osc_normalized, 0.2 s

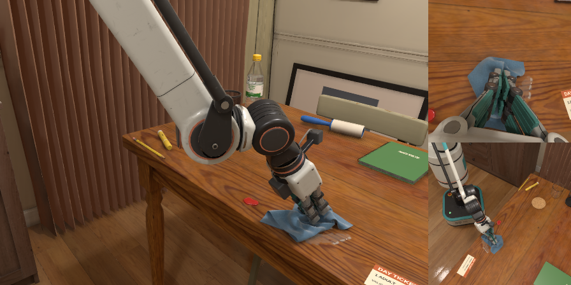R 273 -772 780, 30 -48 -82, -85 -52 0, 2. Camera -335 -590 1197, 91 5 -41, 6 -100 3

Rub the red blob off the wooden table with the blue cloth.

[-0.007, -0.004, -0.001, 0.000, 0.000, -0.001, 1.00]
